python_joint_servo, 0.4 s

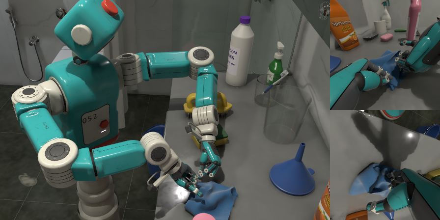R joints 90 14 -85 83 -111 57 78, 446 64 39, 87 26 -41, -48 42 -77, 39, tips 10 -2 82, 10 64 83, 4 29 49, -7 27 43, -15 26 39. L joints 105 63 -115 111 64 -19 87, 406 113 32, 7 -71 -71, -100 -9 0, 0, tips 5 -31 82, 12 -30 82, 4 -29 48, -6 -27 43, -14 -26 39. Torso joints 324. Camera 789 -336 654, -62 53 -58, 65 76 1
right.servo_j([1.565, 0.244, -1.488, 1.453, -1.937, 0.991, 1.358])
right.gripper.move(0.039)
right.move_thumb(0.010, -0.002, 0.082)
right.move_index(0.010, 0.064, 0.083)
right.move_middle(0.004, 0.029, 0.049)
right.move_ring(-0.007, 0.027, 0.043)
right.move_little(-0.015, 0.026, 0.039)
left.servo_j([1.834, 1.098, -2.012, 1.929, 1.115, -0.326, 1.518])
left.gripper.move(0.000)
left.move_thumb(0.005, -0.031, 0.082)
left.move_index(0.012, -0.030, 0.082)
left.move_middle(0.004, -0.029, 0.048)
left.move_ring(-0.006, -0.027, 0.043)
left.move_little(-0.014, -0.026, 0.039)
torso.move(0.324)

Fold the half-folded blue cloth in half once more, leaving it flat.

right.move_middle(0.004, 0.029, 0.050)
right.move_little(-0.014, 0.026, 0.038)
left.servo_j([1.785, 1.035, -1.957, 1.900, 1.039, -0.354, 1.606])
left.move_thumb(0.010, -0.030, 0.082)
left.move_index(0.012, -0.032, 0.083)
left.move_middle(0.004, -0.029, 0.049)
